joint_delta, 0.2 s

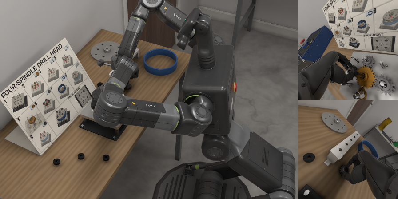R joints 130 13 -126 110 -73 92 -8, 422 -139 28, 0 0 -100, -1 -100 0, 10, tips 15 30 124, 15 66 125, 6 44 65, -10 41 58, -21 40 53. L joints 126 29 -105 122 78 -98 123, 450 115 104, 0 1 -100, -83 -56 0, 18, tips 15 -29 124, 23 -63 125, 6 -62 125, -10 -43 56, -22 -42 51. Torso joints 182. Camera -45 1357 1391, 17 -71 -68, -97 -23 0

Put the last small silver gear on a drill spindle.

R500500500500500500500490t500509498i501491498m500501498r500501498l500501498 L500500500500500500500485t501482495i498511496m500507497r500501500l500500500
